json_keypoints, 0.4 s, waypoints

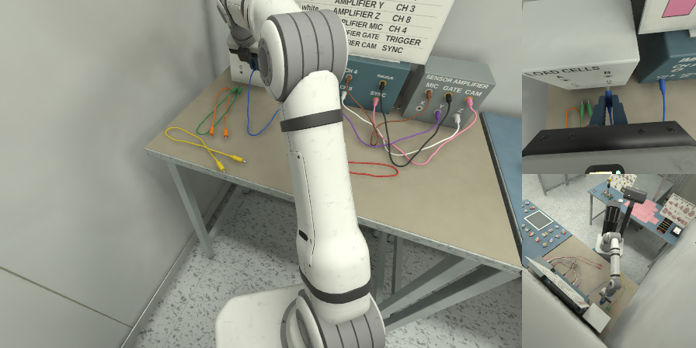R 771 18 105, 44 -27 -86, -53 -85 0, 11. Base. Head -10 49. Camera 0 137 475, 64 -11 -76, -17 -98 0
{"arm": {"points": [718.3, 50.5, 207.8, 778.8, 30.8, 104.9, 762.3, 4.8, 104.8]}, "base": [0.0, 0.0, 0.000], "head": [-0.175, 0.859]}

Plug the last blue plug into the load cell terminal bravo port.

{"arm": {"points": [735.6, 35.8, 209.4, 793.4, 11.5, 106.6, 782.7, -5.4, 106.5]}, "base": [-0.2, 0.0, 0.000]}
